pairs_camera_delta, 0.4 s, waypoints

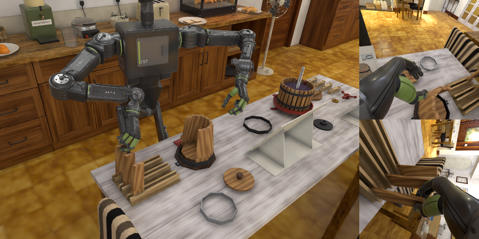R -238 116 1164, -63 77 9, 60 55 -58, 8, tips 15 37 125, 22 60 123, 4 60 121, -10 40 66, -21 39 60. L 218 -50 1263, -66 74 13, -52 -58 63, 35, tips 15 -22 124, 24 -72 125, 6 -71 125, -10 -40 66, -21 -39 60. Base. Camera 1679, 4 -83 -55

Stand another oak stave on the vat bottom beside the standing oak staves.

R: position x=+1 y=-5 z=-5 rotation rx=-0.6 ry=+0.1 rz=+0.4 grip=-8 thumb thumb_x=+0 thumb_y=+15 thumb_z=-5 index index_x=-1 index_y=-6 index_z=-2 middle middle_x=+0 middle_y=-6 middle_z=-3 ring ring_x=+0 ring_y=+0 ring_z=+0 little little_x=+0 little_y=+0 little_z=+0 | L: position x=+0 y=+0 z=+0 grip=-1 thumb thumb_x=+0 thumb_y=+0 thumb_z=+0 index index_x=+0 index_y=+1 index_z=+0 middle middle_x=-1 middle_y=+0 middle_z=-1 ring ring_x=+0 ring_y=+0 ring_z=+0 little little_x=+0 little_y=+1 little_z=+0 | base forward=+0 left=+1 turn_left=+0.0
